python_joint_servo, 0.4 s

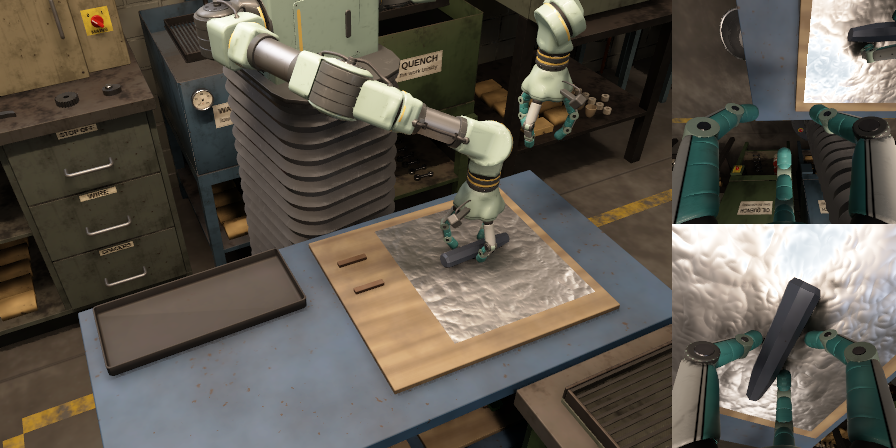R joints 94 -4 -121 61 -93 80 50, 564 31 31, -1 -4 -100, -97 24 0, 54, tips 0 -35 147, 30 17 146, -31 18 147. L joints 102 45 -98 100 -116 108 -51, 505 247 182, 0 0 -100, 33 -94 0, 64, tips 0 40 146, 35 -20 147, -34 -20 147. Torso joints 381. Camera 1253 -711 921, -65 40 -64, 55 83 -4
right.servo_j([1.643, -0.065, -2.108, 1.058, -1.631, 1.392, 0.876])
right.gripper.move(0.054)
right.move_thumb(0.000, -0.035, 0.147)
right.move_index(0.030, 0.017, 0.146)
right.move_middle(-0.031, 0.018, 0.147)
left.servo_j([1.786, 0.790, -1.709, 1.752, -2.026, 1.887, -0.890])
left.gripper.move(0.064)
left.move_thumb(0.000, 0.040, 0.146)
left.move_index(0.035, -0.020, 0.147)
left.move_middle(-0.034, -0.020, 0.147)
torso.move(0.381)

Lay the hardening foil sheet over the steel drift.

right.servo_j([1.642, -0.072, -2.108, 1.036, -1.625, 1.401, 0.857])
right.gripper.move(0.076)
right.move_thumb(0.000, -0.046, 0.147)
right.move_index(0.040, 0.023, 0.146)
right.move_middle(-0.040, 0.023, 0.147)
left.move_middle(-0.035, -0.020, 0.147)
